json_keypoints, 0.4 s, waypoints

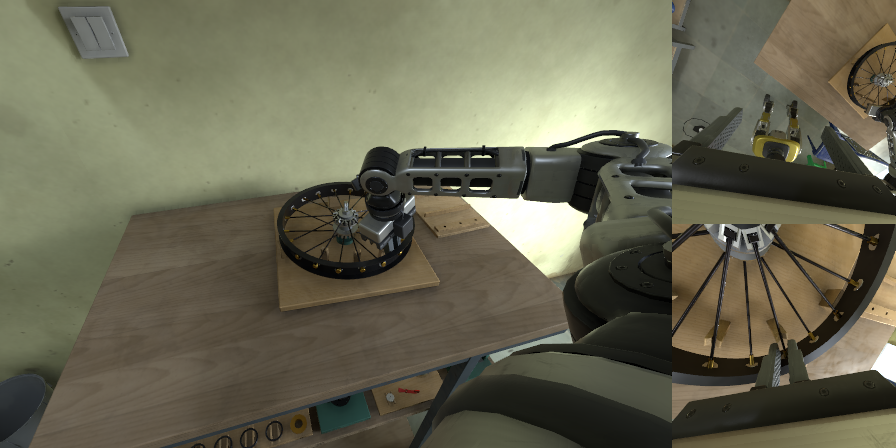R 380 -432 77, -2 -29 -96, 10 -95 28, 12. L 400 48 510, 0 0 -100, 0 -100 0, 110. Base. Head -39 39. Camera 106 -54 507, 60 -49 -63, -63 -77 0
{"right": {"points": [381.8, -398.2, 192.0, 377.9, -417.2, 72.5, 381.2, -447.7, 81.5]}, "left": {"points": [400.3, 47.8, 629.9, 400.5, -17.2, 509.9, 400.2, 112.8, 509.9]}, "base": [0.0, 0.0, 0.000], "head": [-0.686, 0.681]}

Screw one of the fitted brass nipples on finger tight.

{"right": {"points": [380.7, -380.1, 184.8, 380.2, -422.9, 72.2, 381.5, -442.0, 81.5]}, "left": {"points": [400.4, 48.0, 629.8, 400.6, -17.1, 509.9, 400.3, 112.9, 509.8]}, "head": [-0.684, 0.680]}
